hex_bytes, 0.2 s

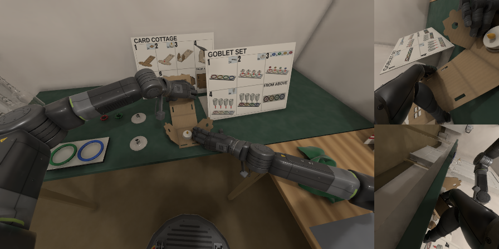R 87 460 339, -16 34 93, -99 -1 -17, 96, tips 15 -12 123, 20 105 124, 4 106 125, -12 107 121, -28 105 102. L -31 388 484, -7 79 61, -99 4 -16, 96, tips 15 18 119, 21 -110 122, 4 -109 124, -13 -109 121, -28 -102 104. Base. Head 3 40. Camera 474, -1 77 64, 100 1 0

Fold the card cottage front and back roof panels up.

8008008008008008000008008008008008008008008008008008008008008008007FF8047897F371180F000800800800800800800800800800800800800800800800800800800800800
